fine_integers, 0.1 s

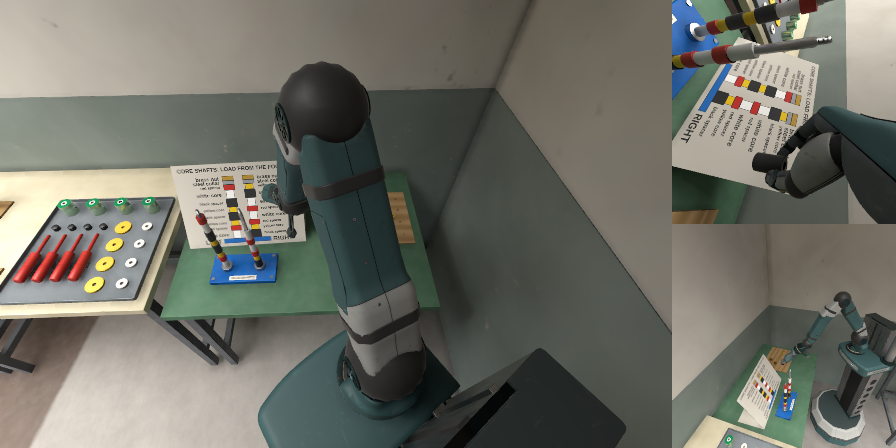R 588 -110 986, 33 -56 -76, 86 51 0, 8, tips 15 31 124, 15 65 125, 6 44 65. Base. Head -36 52. Camera 1 129 1645, 50 -36 -78, -58 -81 0
58850,-11047,98565,12298,21695,-4536,788,1506,3123,12401,1520,6465,12489,638,4358,6540,0,0,0,-6208,9018

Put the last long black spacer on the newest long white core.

58565,-6683,102557,11400,22090,-4208,0,1509,3759,12280,1591,5893,12345,631,4361,6531,11,3,4,-6204,9018
